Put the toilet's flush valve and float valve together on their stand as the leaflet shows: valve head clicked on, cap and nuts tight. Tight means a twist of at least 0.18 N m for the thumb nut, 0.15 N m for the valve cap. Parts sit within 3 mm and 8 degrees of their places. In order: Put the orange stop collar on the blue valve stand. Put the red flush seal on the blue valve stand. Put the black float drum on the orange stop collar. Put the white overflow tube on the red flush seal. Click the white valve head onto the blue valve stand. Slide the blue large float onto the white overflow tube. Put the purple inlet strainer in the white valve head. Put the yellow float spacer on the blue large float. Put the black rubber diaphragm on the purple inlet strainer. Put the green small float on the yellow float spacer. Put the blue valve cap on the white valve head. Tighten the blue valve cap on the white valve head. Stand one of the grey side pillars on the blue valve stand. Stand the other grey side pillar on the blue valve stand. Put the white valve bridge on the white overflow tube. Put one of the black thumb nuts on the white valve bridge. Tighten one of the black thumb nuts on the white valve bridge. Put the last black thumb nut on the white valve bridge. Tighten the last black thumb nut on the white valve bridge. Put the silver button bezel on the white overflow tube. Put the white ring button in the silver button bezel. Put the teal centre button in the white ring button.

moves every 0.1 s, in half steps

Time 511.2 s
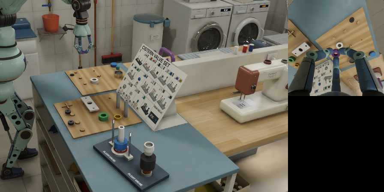C527 R423667688500600500556500583020t500482647i515508647m483510647e355586734

R502500500t499508497i494496497m509493495 B437498499
Rt499508497 B441499499
Rt499508497 B447499499
B454499499
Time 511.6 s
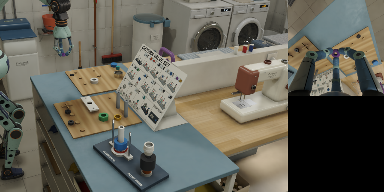C527 R403666677500600500557500582019t500482647i515508647m484510647e332586722

B463499499
B471499499
B481499500
B491500500
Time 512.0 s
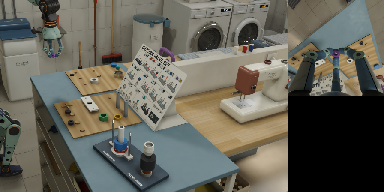C527 R390666670500600500557500582019t500482647i515508647m484510647e320586716

B496498500
B493491500
B487482500
B481475500
